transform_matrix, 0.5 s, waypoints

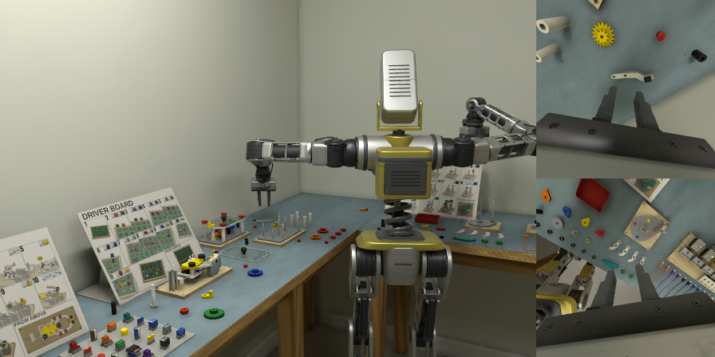R 352 -352 321, 0 0 -100, 38 -92 0, 33. L 443 531 96, 26 2 -97, -6 100 0, 29. Base. Camera -1736 277 629, 98 10 -19, 10 -99 -2
right matrix: 0.923 0.384 -0.001 0.352 0.384 -0.923 0.001 -0.352 0.000 -0.001 -1.000 0.321; gripper: 0.033
left matrix: -0.964 -0.055 0.261 0.443 -0.053 0.998 0.015 0.531 -0.261 0.001 -0.965 0.096; gripper: 0.029
base: 0.000 0.000 0.000

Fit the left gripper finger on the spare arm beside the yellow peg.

right matrix: 0.923 0.384 -0.002 0.353 0.384 -0.923 0.001 -0.352 -0.001 -0.001 -1.000 0.321
left matrix: -0.789 0.608 0.088 0.463 0.605 0.794 -0.062 0.520 -0.107 0.004 -0.994 0.078
